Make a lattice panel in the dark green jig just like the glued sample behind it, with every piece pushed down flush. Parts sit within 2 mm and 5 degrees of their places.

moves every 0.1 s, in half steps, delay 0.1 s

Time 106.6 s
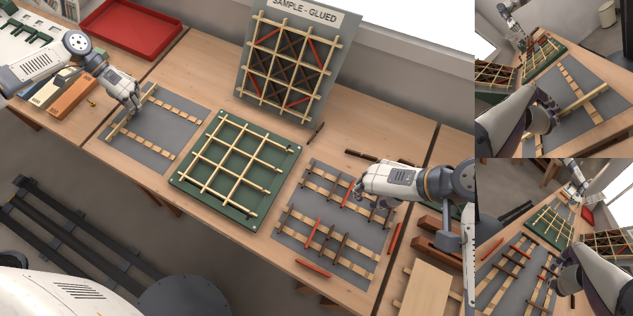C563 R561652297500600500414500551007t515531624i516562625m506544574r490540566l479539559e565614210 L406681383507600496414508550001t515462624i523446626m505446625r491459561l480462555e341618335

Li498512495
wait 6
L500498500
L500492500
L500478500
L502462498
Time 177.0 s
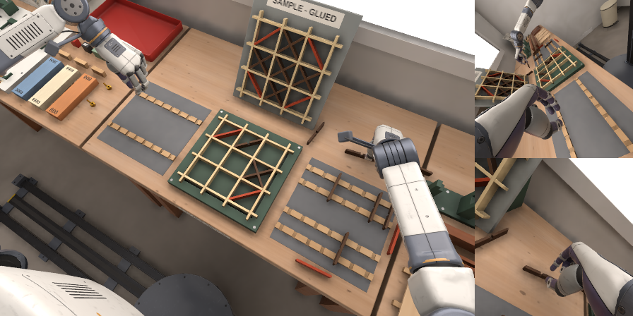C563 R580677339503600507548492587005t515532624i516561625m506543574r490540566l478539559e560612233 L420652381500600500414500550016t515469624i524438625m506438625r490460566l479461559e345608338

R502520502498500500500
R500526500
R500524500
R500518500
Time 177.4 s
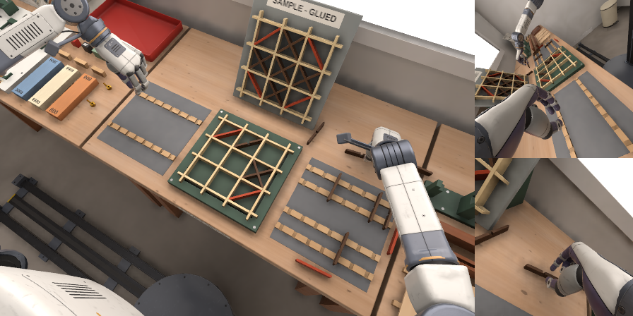C563 R580681339503600506548493587005t515532624i516561625m506543574r490540566l478539559e560614234 L420652381500600500414500550016t515469624i524438625m506438625r490460566l479461559e345608338

R500510500
hold
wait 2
Rt500505500i500496500
hold
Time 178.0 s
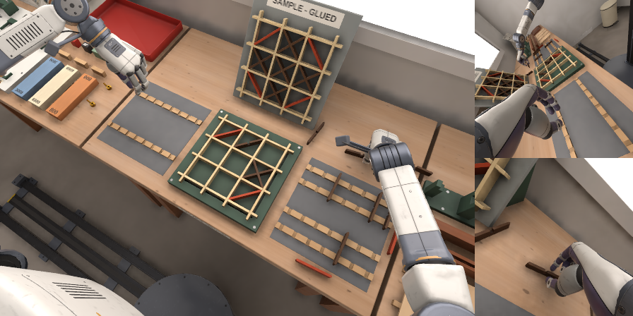C563 R580682339503600506548493588005t515532624i516561625m506543574r490540566l478539559e560615235 L420652381500600500414500550016t515469624i524438625m506438625r490460566l479461559e345608338

Ri500496500
Rt500504500i501495500
Rt500504500
Rt500502500i501495500
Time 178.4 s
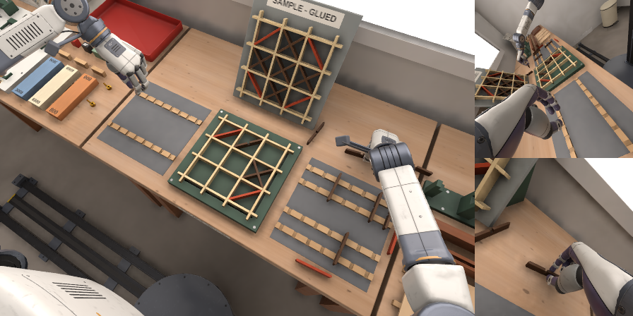C563 R580682339503600506548493588000t515537625i516556626m506543574r490540566l478539559e560615235 L420652381500600500414500550016t515469624i524438625m506438625r490460566l479461559e345608338

Rt500503499i500496499
Rt501507497i501492497m500500498r500500498l501501498
Rt501511496i501490496m500500497r500500497
Rm500500497l501501497
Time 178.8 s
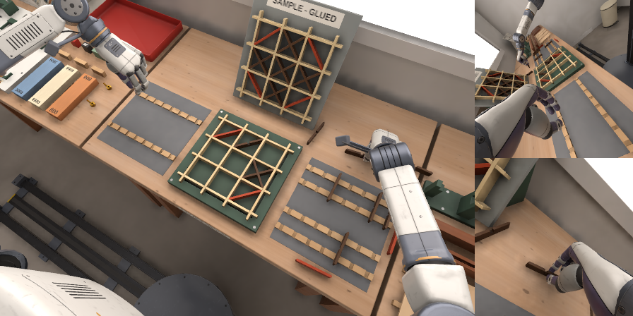C563 R580682339503600506548493587000t515538624i516554626m506543573r490540565l479539558e560615235 L420652381500600500414500550016t515469624i524438625m506438625r490460566l479461559e345608338

Rt501512496i502490496m500500497r500500497
Rm500500497l501499499
Rl501499499
hold
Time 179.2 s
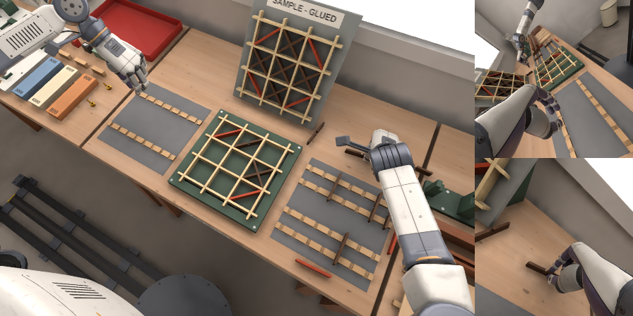C563 R580682339503600506548493587000t515538624i517554625m506544569r490540562l479539556e560615235 L420652381500600500414500550016t515469624i524438625m506438625r490460566l479461559e345608338

Rl501499499
Rl501499499
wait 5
R500498500
R500492500
R500478500
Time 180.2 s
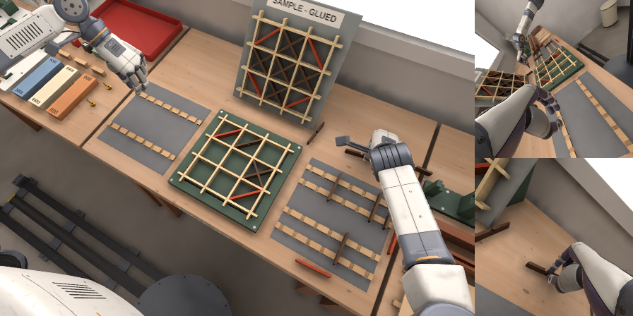C563 R580682339503600506548493588000t515539624i517555625m506543568r491540561l480538555e560615234 L420652381500600500414500550016t515469624i524438625m506438625r490460566l479461559e345608338

R496462500
R482446499500498500500
R464440497500494500500
R434450495502486500500
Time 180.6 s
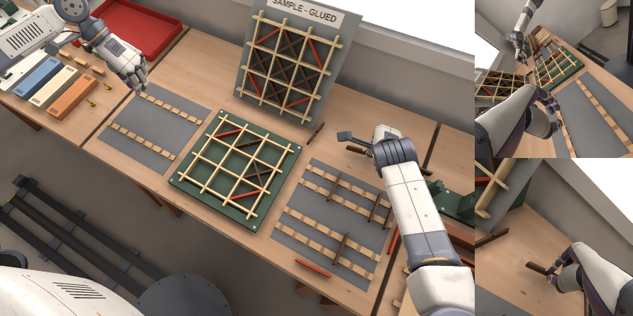C563 R578674339503600507547493588000t515539624i517555625m506543568r491540561l480538555e561611233 L420652381500600500414500550016t515469624i524438625m506438625r490460566l479461559e345608338

R406470495502480500500
R390488494502476500500
R386496493502476500500e502490496
R386500491502476500500
